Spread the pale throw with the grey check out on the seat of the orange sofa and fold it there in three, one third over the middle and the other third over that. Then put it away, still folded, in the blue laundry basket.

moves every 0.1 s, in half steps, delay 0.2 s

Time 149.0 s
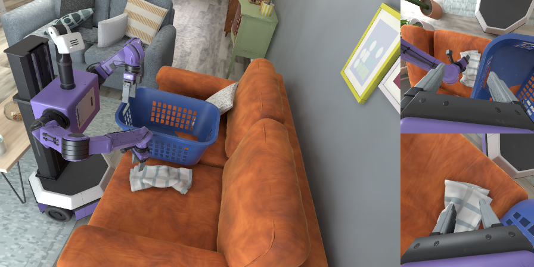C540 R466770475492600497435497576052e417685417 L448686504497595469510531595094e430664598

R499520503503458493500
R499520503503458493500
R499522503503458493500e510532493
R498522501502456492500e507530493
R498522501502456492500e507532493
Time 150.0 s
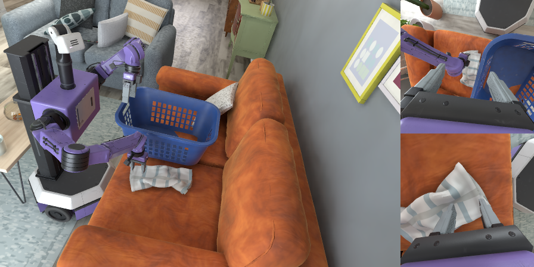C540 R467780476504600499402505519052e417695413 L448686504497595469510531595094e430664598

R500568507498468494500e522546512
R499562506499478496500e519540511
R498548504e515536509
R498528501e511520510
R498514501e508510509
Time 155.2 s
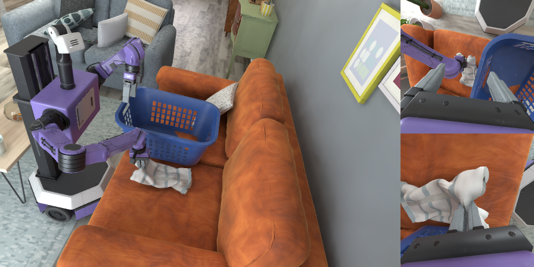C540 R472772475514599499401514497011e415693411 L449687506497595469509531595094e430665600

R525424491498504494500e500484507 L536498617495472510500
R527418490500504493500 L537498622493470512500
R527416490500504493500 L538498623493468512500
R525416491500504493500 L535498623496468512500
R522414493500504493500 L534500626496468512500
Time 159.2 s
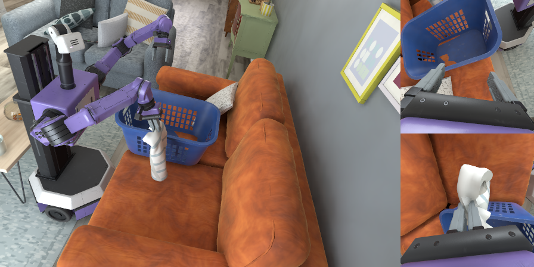C540 R488698470537593496408538507010e404668418 L471686613503586450420532550094e401691649

R497440502e514450515 L497440502e514432488
R496444501e516452513 L496444501e514436488
R497448499e517456511 L496448501e513440491
R497450499e515456509 L496452501e513442491
R497452499e515456509 L496454501e514444493
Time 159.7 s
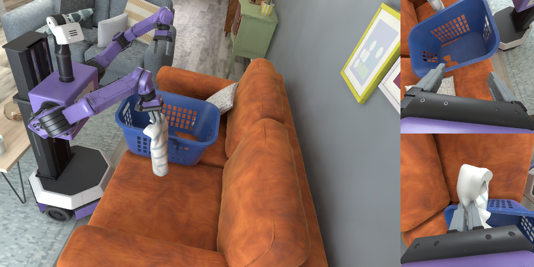C540 R488686471537593496408537507010e404657419 L471674614503586450420532550094e401680649

R497452499e515456509 L496452501e514442493
R497450499e517456508 L497452502e513440491
R497450499e518456510 L497450502e513438491
R497452499e517456511 L496452501e513440491
R496454501e517456511 L496452501e513442491
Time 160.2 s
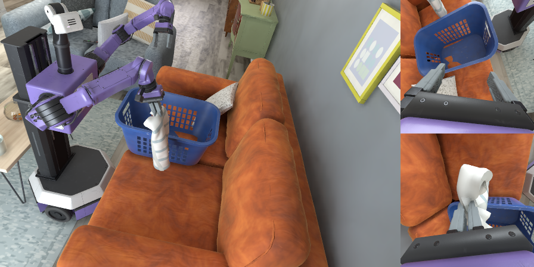C540 R488675471537593496408538507010e404646419 L471663614503586450420532550094e401669649

R496452501e517456511 L496452501e516442492
R496452501e518456510 L496454501e514442493
R497452499e518456510 L496454501e514442493
R497454499e518456510 L496454501e514442493
R497460499e519458507 L497460502e513446494
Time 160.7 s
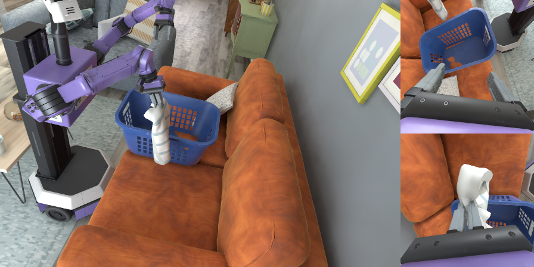C540 R488664471537593496408538507010e404635419 L471652613503586450420532550094e401658649

R496472501e519470507 L497472502e513458494
hold
hold
hold
hold
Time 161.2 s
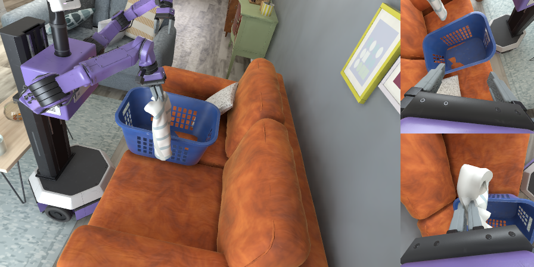C540 R488656470537593496408538507010e404626418 L471645614503586450420532550094e401650649

hold
hold
hold
L496500501
hold
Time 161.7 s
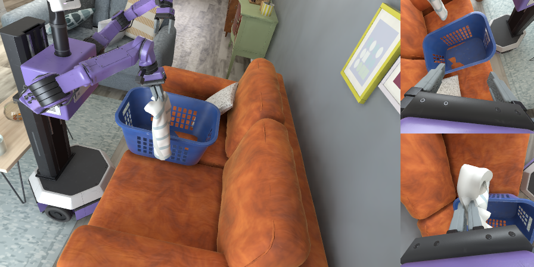C540 R488656471537593496408538507010e404626418 L471645614503586450420532550094e401650649

R497498499
R496482505
R495462510501500497500
R495432522502502492500
R495410532502502489500
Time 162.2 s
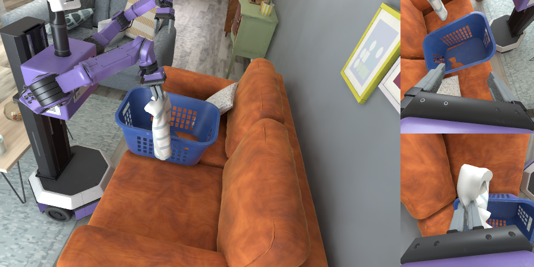C540 R488656471537593496408538507010e404626418 L471644613503586450420532550094e401650649

R498404552504502488500
R502410573507502488500e528472572
R509436594508502487500e539482577
R513462611511500488500
R516484619513500487500
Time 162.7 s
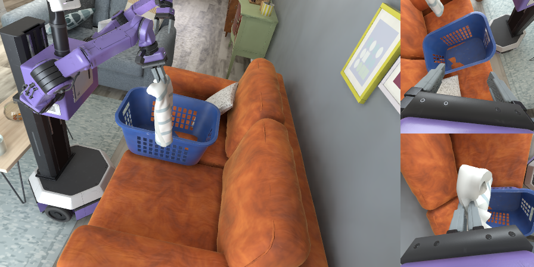C540 R488638479543590498410543509010e403618428 L471644613503586450420532550094e401650649

R518494622513500487500
R518498622513500487500e542506582
R518502622514500488500e544512586
R521510620514500488500e543520584
R526518617516500487500e541522585
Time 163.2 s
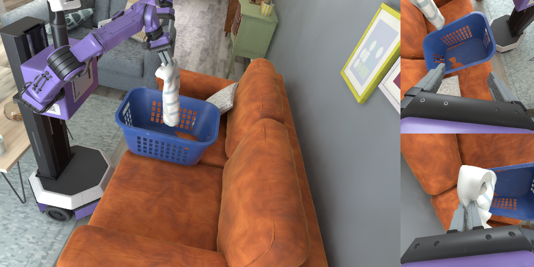C540 R492632505550586505414549513010e409615444 L471644613503586450420532550094e401650649

R535532608516500487500e544532579
R544546596514500488500
R550564577512500490500
R556576559511500491500
R557582544511498491500
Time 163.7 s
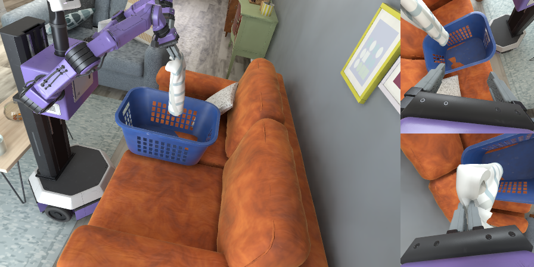C540 R500637531556582513417554518010e415618461 L471644614503586450420532550094e401650649

R558586534509498492500
R555590526509500492500
R552592521508500495500e546568523
R549594516508500495500
R544596512508500495500
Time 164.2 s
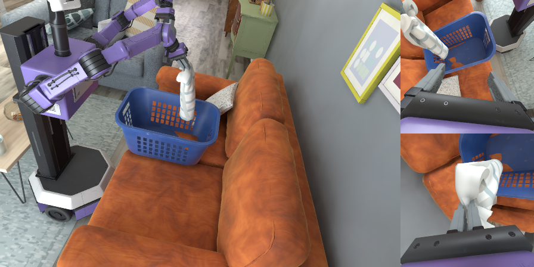C540 R513655541560578519420556521010e423626468 L471644613503586450420532550094e401650649

R540596507
R535594506507500496500
R532594501507500496500
R529596497e530570509
R526598495505500497500
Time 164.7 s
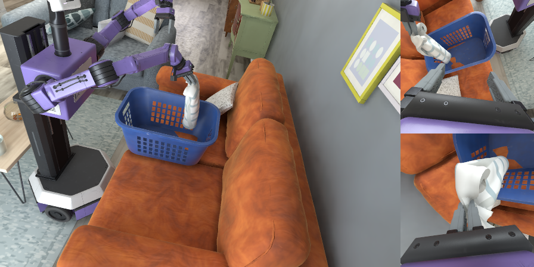C540 R524675545562575523421557524010e429636471 L471644613503586450420532550094e401650649

R523596495505500497500
R518582495505500497500
R514564496
R505538497
R499518498
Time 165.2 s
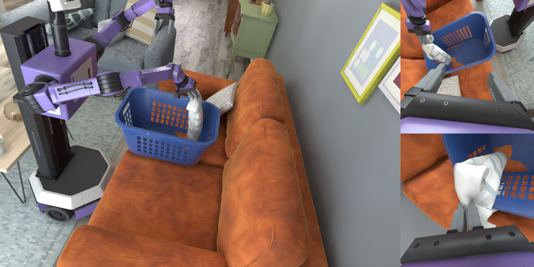C540 R531696545563573526422557526010e434647471 L471645613503586450420532550094e401650649

hold
hold
hold
hold
hold
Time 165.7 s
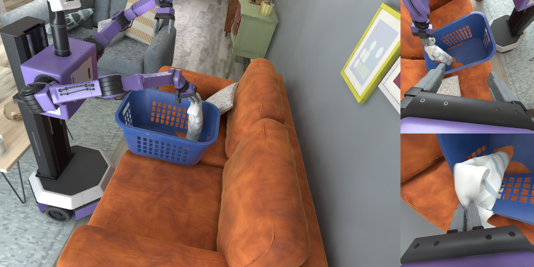C540 R532701545563573526422557526010e434649472 L471644614503586450420532550094e401650649

hold
R494498499502500499500
hold
hold
hold
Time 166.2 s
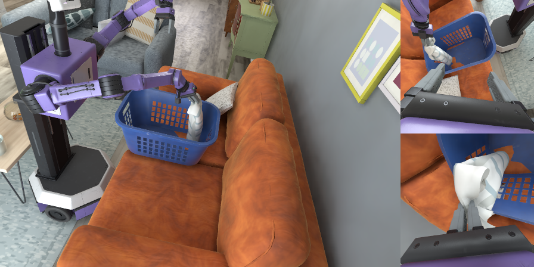C540 R532701545563573526422557526010e434649472 L471644614503586450420532550094e401650649

hold
hold
hold
hold
hold
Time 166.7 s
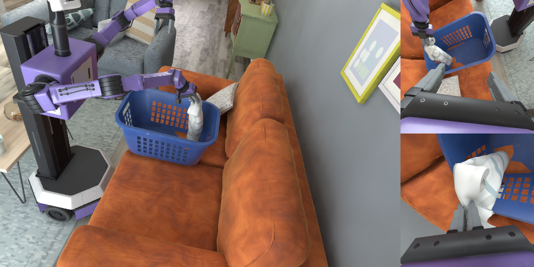C540 R532701545563573527422557526010e434649472 L471644614503586450420532550094e401650649

hold
hold
hold
hold
hold
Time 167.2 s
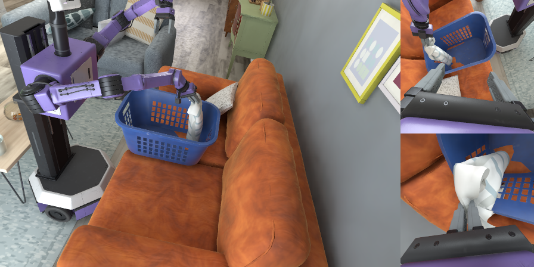C540 R532701545563573527422557526010e434649472 L471644614503586450420532550094e401650649

hold
R488518496500502500500
R480536494498502504500
R474558493497502507500
R468568492495500508500e513542501
R465578494495500508500
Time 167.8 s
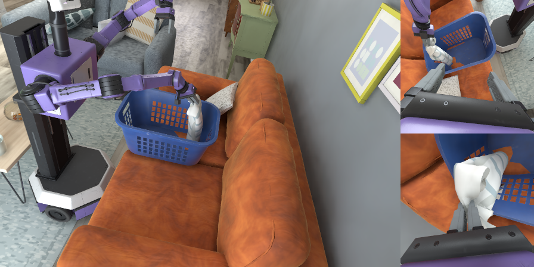C540 R531704544562574526422557526010e435649472 L471644614503586450420532550094e401650649

R463582495495500508500
R464584500495500508500
R463584502495500508500
R461586506495500508500
R464586507495500508492
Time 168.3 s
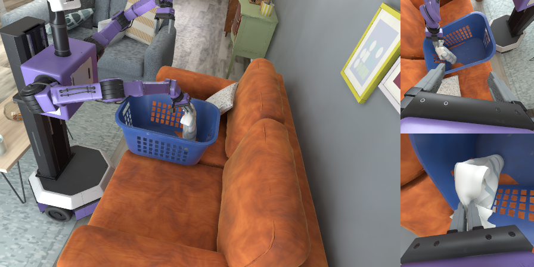C540 R525721543558578523419553524010e436653471 L471644613503586450420532550094e401650649

R462588508495500508500e506562520
R462586508495500508500e506566520
R459586507495500508500
R458584509497500509500
R455582508495498510500
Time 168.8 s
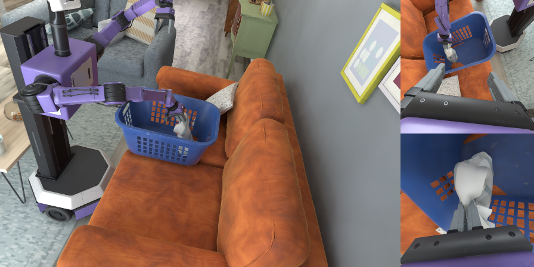C540 R518741545553582520416549522009e436661475 L471645614503586450420532550094e401650649

R451580508493498512500
R447578506492498513500
R442574507493498514500
R439570506491498515500e494564516
R436566508491498515500e493568512
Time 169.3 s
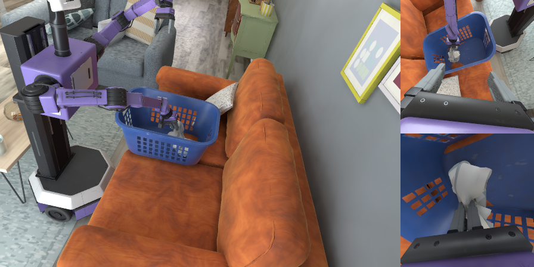C540 R509759547546587517412543520009e436669480 L471644614503586450420532550094e401650649

R433564508489498517500e490572511
R432562506490498518500e488564515
R432558506490498518500e485560514
R430552505490498518500e485560510
R428546507491498515500e487554509
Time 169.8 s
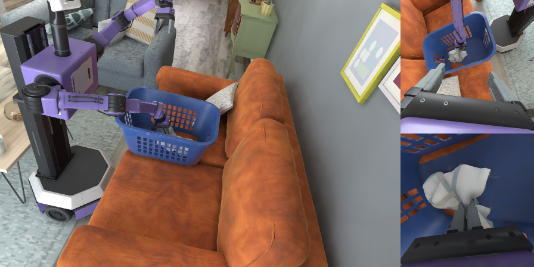C540 R496775549535593511407533516009e435680483 L471644613503586450420532550094e401650649

R428540507493498514500e487544509
R428534507493498514500e487542506
R426530508493498514500e486540504
R427528505493498514500e488534508
R430524505494498513500e490528507
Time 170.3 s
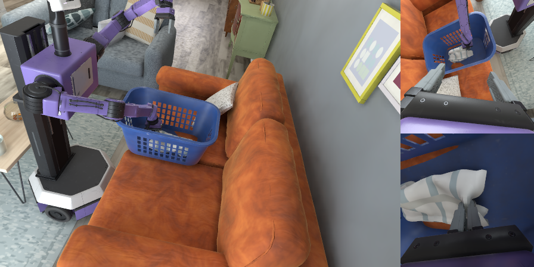C540 R481785551523597505403522513009e433688484 L471644613503586450420532550094e401650649

R434522505494498513500e488530508
R444518506496500512500e487536502
R463512502e490530499
R481506500e493520500
Re494512499
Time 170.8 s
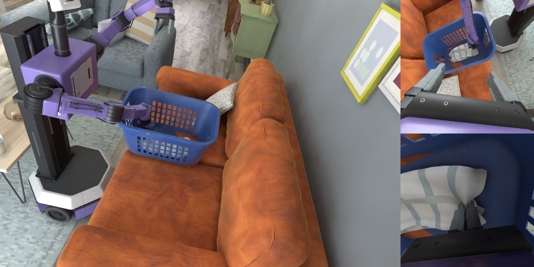C540 R467791552513599501401513511008e431693484 L471644614503586450420532550094e401650649

hold
hold
R497500499500500500540
R497500499500500500540
R496500498500500500540
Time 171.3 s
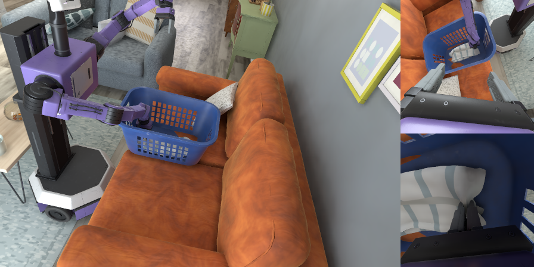C540 R465791553512599501401512511008e431694484 L471644614503586450420532550094e401650649

R498498497500500500521
hold
hold
R497500499
hold
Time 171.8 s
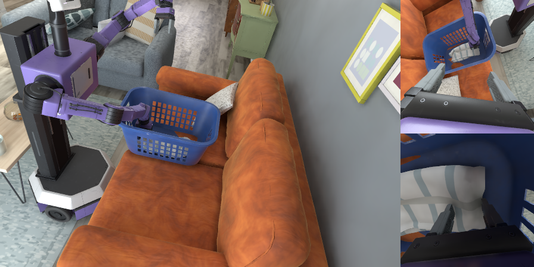C540 R464791552512599501401512511060e431694484 L471644614503586450420532550094e401650649

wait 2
R497496499
R497482499
R499462498
R499436498
R501416497e519456478
R503396498e520448475
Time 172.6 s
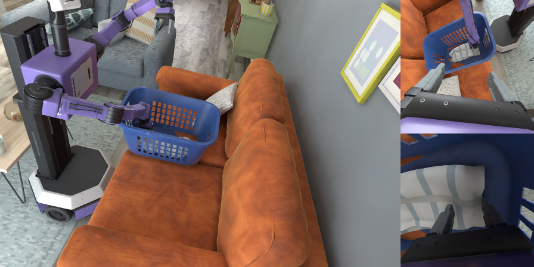C540 R465788553512599501401512511060e432692483 L471644614503586450420532550094e401650649

R506384498e516442470
R509376499502500499500e515436476
R511372498501500497500e512438478
R509372496e508440476
R510372493e504442476
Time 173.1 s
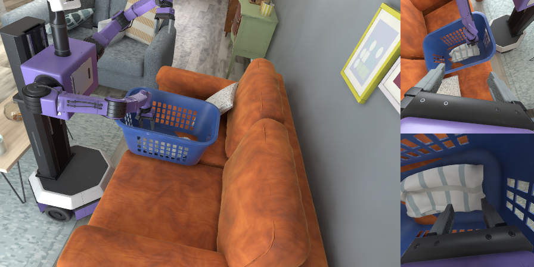C540 R466766552513599501401512511060e437678477 L471644614503586450420532550094e401650649

R510370489502500499500e501438473
R507372486e498438475
R507370481501500497500e495438474
R505372478e492442474
R502372475499500498500e491446475
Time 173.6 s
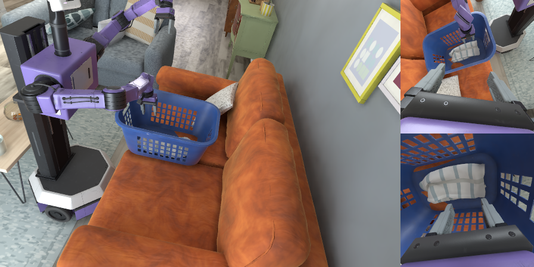C540 R469737551515599502402514511060e437661470 L471645614503586450420532550094e401650649

R503374472499500498500e488448474
R503376472e485450477
R501384473499500498500e485456481
R502404477499500498500e487466487
R499430484e491480494
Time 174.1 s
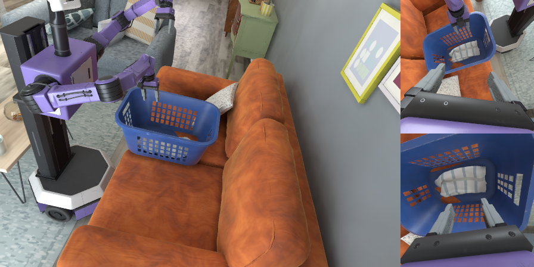C540 R470708545516599502402516511060e434646464 L471644614503586450420532550094e401650649

R499462491
R498484497
hold
R497500499
hold
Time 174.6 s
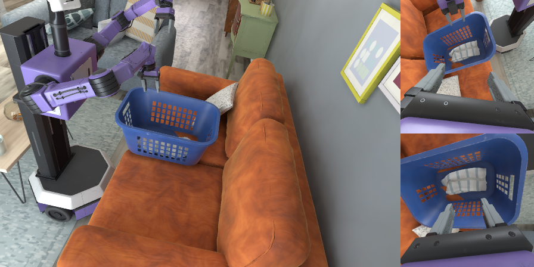C540 R470694542517598502402517511060e431640461 L471644614503586450420532550094e401650649

hold
hold
hold
hold
hold
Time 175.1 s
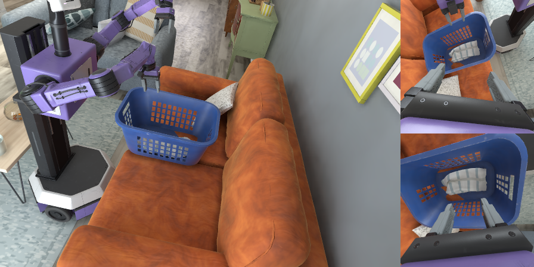C540 R470694542517599502402517511060e431640461 L471644613503586450420532550094e401650649

hold
hold
hold
hold
hold
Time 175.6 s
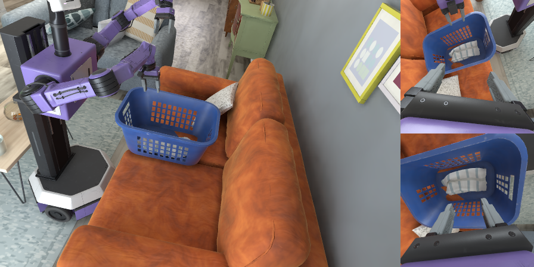C540 R470694542517599502402517511060e431640461 L471644614503586450420532550094e401650649

done
